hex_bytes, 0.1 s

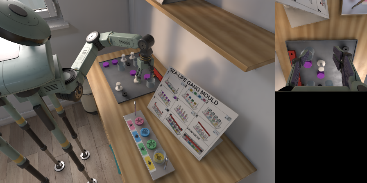R 42 716 813, 0 100 -1, -92 0 -39, 73. Base. Camera 853, -1 72 70, 100 1 0

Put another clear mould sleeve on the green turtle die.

77B738891800800800647800800800
